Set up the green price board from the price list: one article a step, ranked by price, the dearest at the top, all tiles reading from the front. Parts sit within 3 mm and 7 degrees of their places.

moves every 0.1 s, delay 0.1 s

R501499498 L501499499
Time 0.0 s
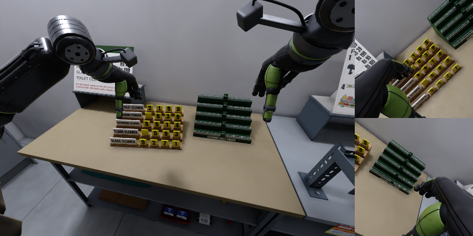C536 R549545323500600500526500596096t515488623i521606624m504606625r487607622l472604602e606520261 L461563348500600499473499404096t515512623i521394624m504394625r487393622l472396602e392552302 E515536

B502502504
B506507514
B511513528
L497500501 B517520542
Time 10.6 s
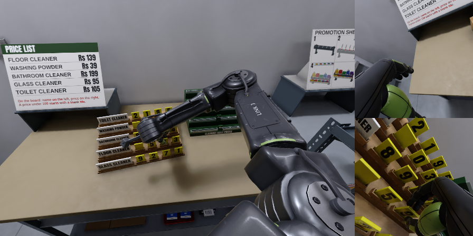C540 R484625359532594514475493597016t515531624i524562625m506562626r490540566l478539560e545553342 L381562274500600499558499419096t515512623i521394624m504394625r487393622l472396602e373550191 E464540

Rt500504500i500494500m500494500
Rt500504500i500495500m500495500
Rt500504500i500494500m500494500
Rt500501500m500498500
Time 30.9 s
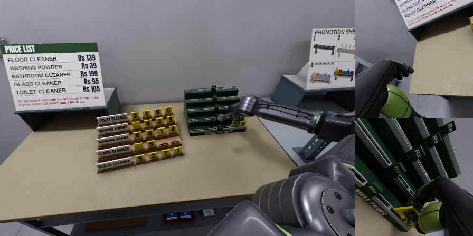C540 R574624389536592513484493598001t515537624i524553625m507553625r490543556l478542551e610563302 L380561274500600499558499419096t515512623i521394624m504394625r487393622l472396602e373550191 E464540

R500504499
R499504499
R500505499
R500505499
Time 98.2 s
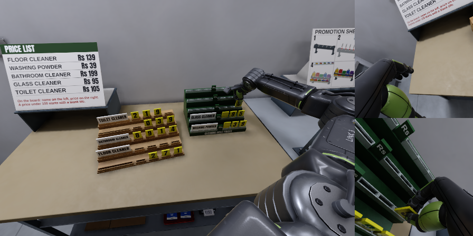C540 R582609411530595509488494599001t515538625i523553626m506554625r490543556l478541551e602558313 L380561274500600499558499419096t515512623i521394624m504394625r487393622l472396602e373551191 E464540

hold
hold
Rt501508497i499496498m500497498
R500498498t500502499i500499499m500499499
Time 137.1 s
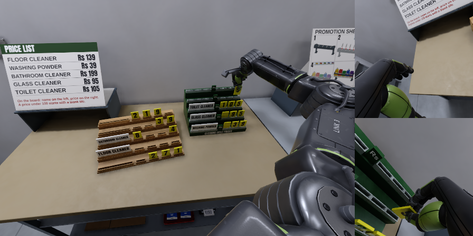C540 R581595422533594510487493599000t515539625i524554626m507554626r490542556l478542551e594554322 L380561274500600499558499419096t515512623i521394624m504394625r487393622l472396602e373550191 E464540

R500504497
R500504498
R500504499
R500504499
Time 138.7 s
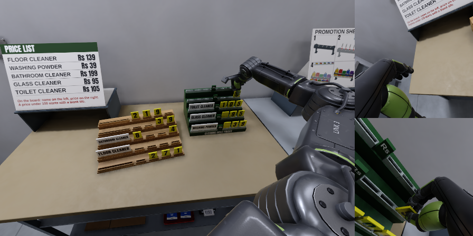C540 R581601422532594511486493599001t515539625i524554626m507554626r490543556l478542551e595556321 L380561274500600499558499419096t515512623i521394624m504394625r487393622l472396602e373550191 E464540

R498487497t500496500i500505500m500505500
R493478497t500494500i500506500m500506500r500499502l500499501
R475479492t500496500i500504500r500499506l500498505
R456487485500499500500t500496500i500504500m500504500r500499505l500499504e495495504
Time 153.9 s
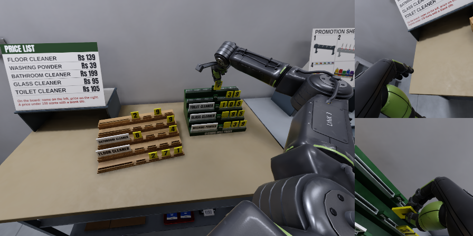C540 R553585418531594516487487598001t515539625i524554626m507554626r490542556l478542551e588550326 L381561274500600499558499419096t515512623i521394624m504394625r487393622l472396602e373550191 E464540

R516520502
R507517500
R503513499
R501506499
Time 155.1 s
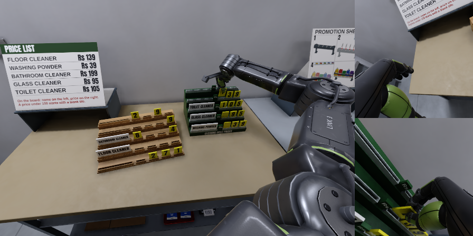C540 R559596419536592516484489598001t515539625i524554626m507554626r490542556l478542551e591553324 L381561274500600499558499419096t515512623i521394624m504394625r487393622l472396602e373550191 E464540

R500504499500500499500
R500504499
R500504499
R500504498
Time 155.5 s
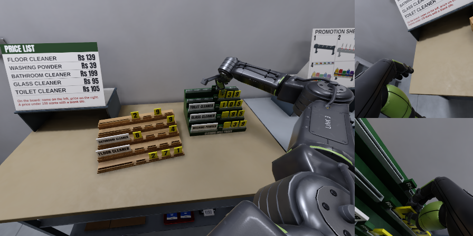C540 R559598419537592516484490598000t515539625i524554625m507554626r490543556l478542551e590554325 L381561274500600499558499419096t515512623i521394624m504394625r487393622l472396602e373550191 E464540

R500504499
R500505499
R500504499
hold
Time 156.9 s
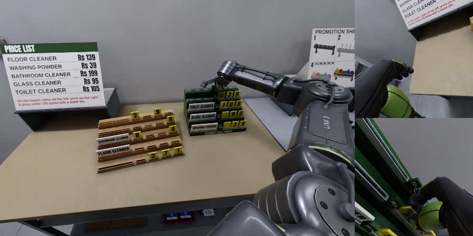C540 R559601419537592516484490598000t515539625i524554625m507554626r490543556l478542551e590554325 L381561274500600499558499419096t515512623i521394624m504394625r487393622l472396602e373550191 E464540

R500498498t500498500i500502500m500502500
R500496498t500496500i500504500m500504500
R500487498t500493499i500508500m500507499r500499501l500499501
R496479496t500495499i500506499r500500503l501498504
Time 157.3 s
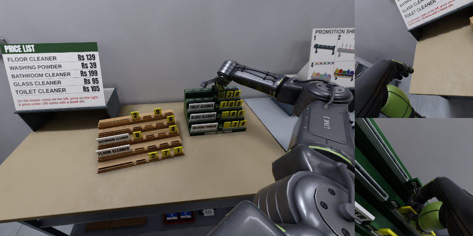C540 R559601419537592516484490598005t515536625i524557626m507556626r490543556l478542551e590554325 L381561274500600499558499419096t515512623i521394624m504394625r487393622l472396602e373550191 E464540

R481483487500500501500t500498500i500502500r500499504l500499503e498493501
R464491477t500498500i500501500m500503500r500497504l501498505e495492503
R449498470499499501500t500499500r500498506l500499503
R441502466499499502500l500500503
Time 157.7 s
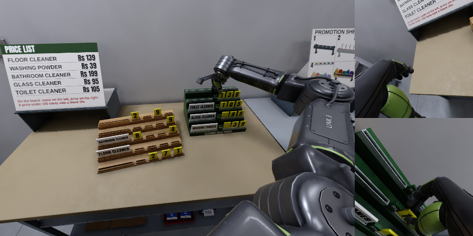C540 R553595415536592516484489598015t515532625i524562625m507561625r490542559l478541554e589552325 L381561274500600499558499419096t515512623i521394624m504394625r487393622l472396602e373551191 E464540

R439505464499499503500l500500502
R438506463498499503500r500500502
R438507463498498503500l500500501
R438508464498498504500l500500501e467494517
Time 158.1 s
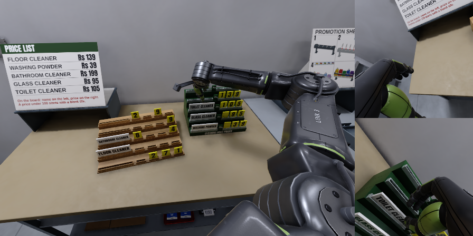C540 R525597399532593515482490598017t515531624i524562625m507563625r490540565l478540558e582550331 L381561274500600499558499419096t515512623i521394624m504394625r487393622l472396602e373550191 E464540

R439510465498498504500e462494517
R438510465498498504500e458494516
R438511464498498504500
R440511464498498504500l501499501
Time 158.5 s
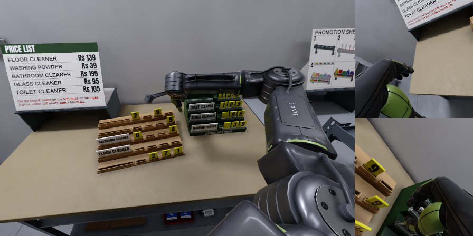C540 R502601386527595514480491598017t515531624i524562625m507563625r490540566l478540559e566549338 L381561274500600499558499419096t515512623i521394624m504394625r487393622l472396602e373550191 E464540

R440512464498498504500
R440512464498499504500e445504506
R440512464498499504500e443504502
R442512464499498503500e441505497
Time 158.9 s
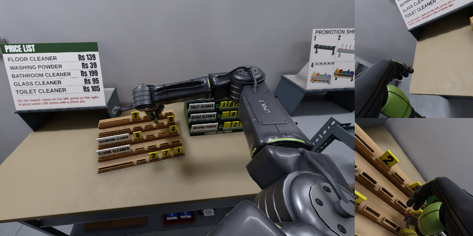C540 R472607369521597512478493597017t515531624i524562625m507563625r490540566l479539560e544550342 L381561274500600499558499419096t515512623i521394624m504394625r487393622l472396602e373550191 E464540

R446512466499498503500
R450511469499499503500
R457509473499499503500
R463509476e463508488
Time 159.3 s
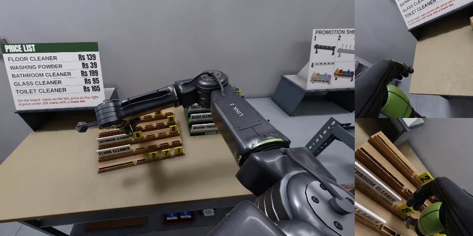C540 R448612355517598510476494597017t515531624i524562625m507563625r490540566l479539560e521553340 L381561274500600499558499419096t515512623i521394624m504394625r487393622l472396602e374550191 E464540

R471507481e469506488
R478506485500499502500e476505490
R486505490e485504493
R491502494
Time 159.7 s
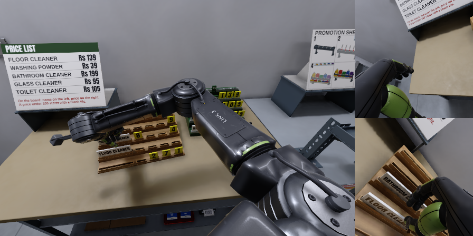C540 R434617347515598510475494597017t515531624i524562625m507563625r490540566l479539560e508557335 L381562274501600499558499419096t515512623i521394624m504394625r487393622l472396602e374550191 E464540

R497501497
hold
R501499500
hold
R501500500
R501505500
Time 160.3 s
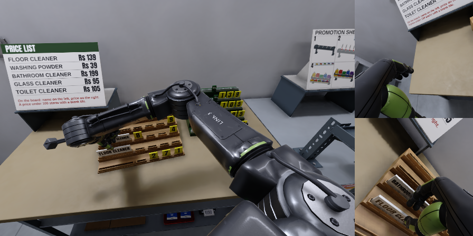C540 R431617345514598510475494597017t515531624i524562625m507563625r490540566l479539560e505557334 L381561274500600499558499419096t515512623i521394624m504394625r487393622l472396602e374550191 E464540

R502510501
R502514501
R502514501
R501511500
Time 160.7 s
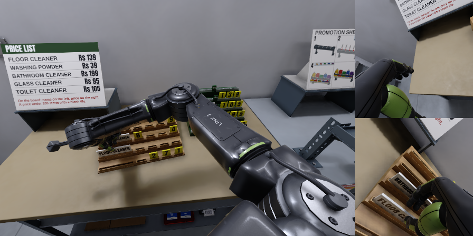C540 R432622345515598510475494597017t515531624i524562625m507563625r490540566l479539560e505560334 L381561274500600499558499419096t515512623i521394624m504394625r487393622l472396602e374550191 E464540

R501507499t500505500i500495500m499495500
R501503499
Rt500505500i500494500m500495500
Rt500505500i499494500m500495500
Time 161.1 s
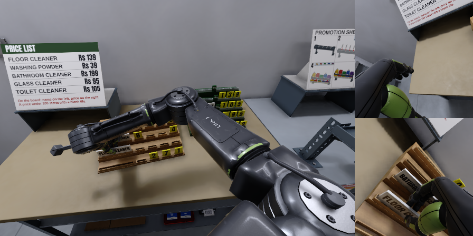C540 R431625345514598510475494597010t515534624i524559626m506560625r490540566l479539560e504562333 L381561274500600499558499419096t515512623i521394624m504394625r487393622l472396602e374550191 E464540

R502499500t500504500i499494500m500495500
Rt500505500i500494500m500495500
Rt500500499i500499499m500495500
Rt500506498i499496498m500499499l500500499
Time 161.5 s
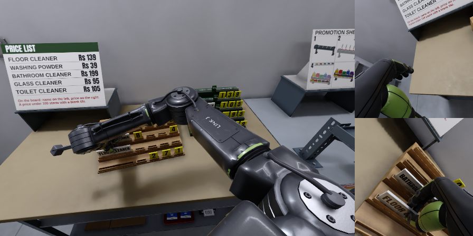C540 R431625345514598510475494597002t515537625i524554627m506555626r490540566l479539560e504562333 L381561274500600499558499419096t515512623i521394624m504394625r487393622l472396602e374550191 E464540

Rt501511496i498495497m500498497r500500498l500500498
Rt501513496m500498498r500500497l501500497
R501497500i499494498
R502488500t501510497m499496498r500500497l501501497
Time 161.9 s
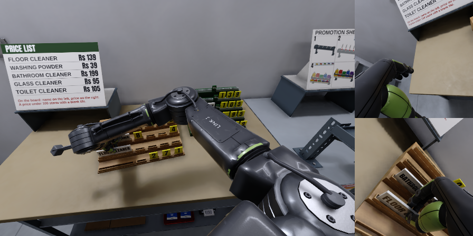C540 R431626345514598510475494597001t515538624i524554626m507555625r490540564l479539558e504562333 L381561274500600499558499419096t515512623i521394624m504394625r487393622l472396602e374550191 E464540

R506477502r500500497
R521472510l500500498e520482510 Le500500501
R538473518499501500500r500500497l500500498e535481515
R553473526e552482518
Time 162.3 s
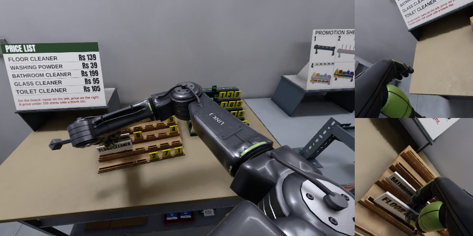C540 R435618347514598510475494597001t515538624i524553626m506555625r491540561l479540555e509558336 L381561274501600500558499419096t515512623i521394624m504394625r487393622l472396602e374550191 E464540

R560472530r500501497l500501498e559483515
R561471534500502500500
R562474535
R561474537500503499500r499501499l500501499
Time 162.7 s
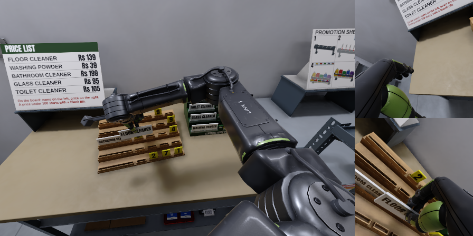C540 R458607359514599510477494597001t515538624i524553626m506555625r491541558l479540553e533550342 L381561274500600499558499419096t515512623i521394624m504394625r487393622l472396602e373550191 E464540

R561477540500503500500e558494495
R560481543500503500500e554495491
R560484546500504500500r500501499l500501499e547499489
R559487548500504500500e540502488
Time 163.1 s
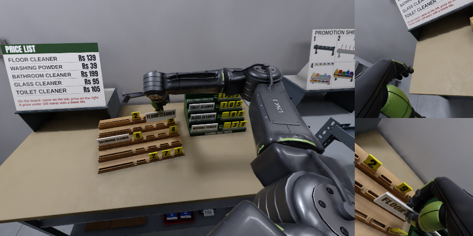C540 R484598376515599509480494598001t515538624i524553626m506555625r490541557l478541552e559548340 L381562274500600500558499419096t515512623i521394624m504394625r487393622l472396602e373551191 E464540

R556490548501504500500e534504488
R554494547e525503490
R551495545501502500500
R545496538500502500500
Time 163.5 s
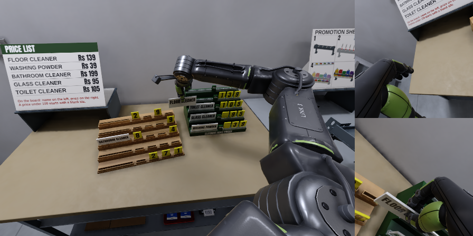C540 R505594394515599508485494599001t515538624i524553626m506555625r490542556l478542551e574549335 L381561274500600499558499419096t515512623i521394624m504394625r487393622l472396602e373551191 E464540

R538499531
R531500526
R524500519
R517501512
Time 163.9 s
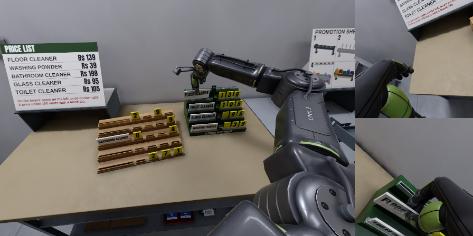C540 R525593412515599507487495599001t515538624i524553626m506555625r490542556l478542551e578550333 L381561274500600499558499419096t515512623i521394624m504394625r487393622l472396602e373550191 E464540

R510502507
R504501502
hold
hold
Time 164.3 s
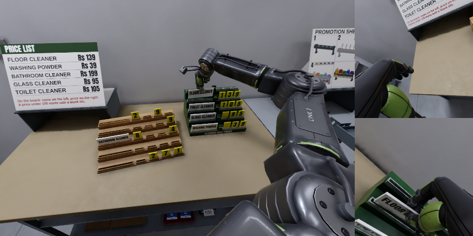C540 R530594416515599507487495599001t515538624i524553626m506555625r490542556l478542551e579551332 L381561274500600499558499419096t515512623i521394624m504394625r487393622l472396602e373550191 E464540

R500499499501501499500t502511497i498494498r500501499
R499500499502504497500
R498502499502506495500
R498503498501504496500
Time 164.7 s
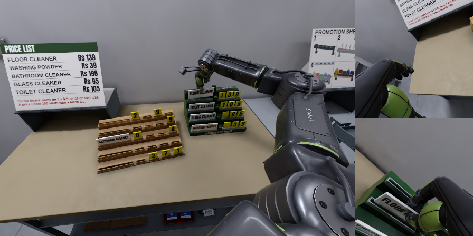C540 R530595416517598508490493599001t515538625i524553626m506555625r490543556l478542551e578551333 L381561274500600499558499419096t515512623i521394624m504394625r487393622l472396602e373550191 E464540

R499504498
R500504499
R500504499
R499503498
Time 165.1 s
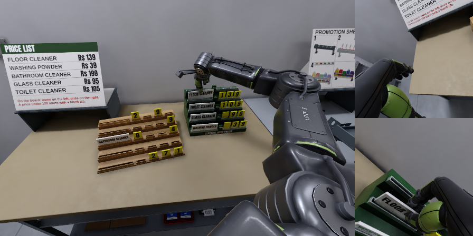C540 R530597416521597508493493600001t515539625i524554626m506555625r490543555l478542551e577552333 L381561274500600499558499419096t515512623i521394624m504394625r487393622l472396602e373550191 E464540

R497502498
R498503499
R500504499500500502500
R502504499500500504500
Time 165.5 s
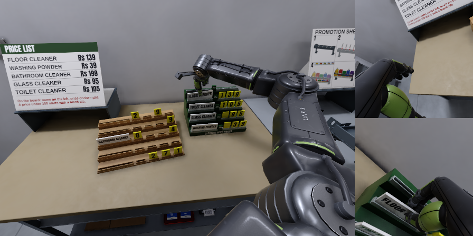C540 R529599416521597508493493599001t515539625i524553626m506555625r490543555l478542551e576552334 L381561274500600499558499419096t515512623i521394624m504394625r487393622l472396602e373550191 E464540

R503503499500500505500
R503502499500500504500
hold
hold
